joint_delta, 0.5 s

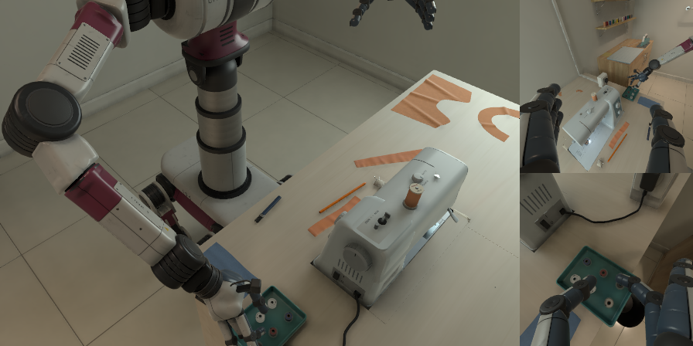R joints 80 59 57 80 137 14 -147, 591 -377 86, 50 38 -78, 61 -79 0, 27, tips 0 -23 145, 23 98 133, 0 21 147, -23 98 133. L joints 167 61 16 139 -76 -1 86, 456 144 503, 56 -74 -38, -82 -55 -16, 126, tips 0 76 145, 23 -74 147, 0 -74 147, -23 -74 147. Torso joints 305. Camera 849 -638 885, -49 49 -71, 70 71 0

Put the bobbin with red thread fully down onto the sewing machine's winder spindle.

R432455558446471499520500t500500500i500504496m500500500r500504496 L501501501500500499500500
